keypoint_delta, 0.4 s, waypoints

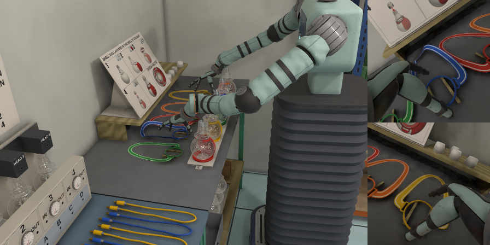R 77 764 1809, -12 91 -39, -94 1 33, 81, tips 19 -10 103, 18 88 105, 4 129 85. L -54 764 1369, 8 96 26, 97 -1 -26, 81, tips 19 10 104, 17 -87 105, 4 -126 88. Base. Camera 1596, -2 47 88, 100 5 0

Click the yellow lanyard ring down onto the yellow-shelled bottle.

R500518501500501501500501502t500500500i500500500 L500517501498501497498500499t500500500i500498500m500499499 B500500500
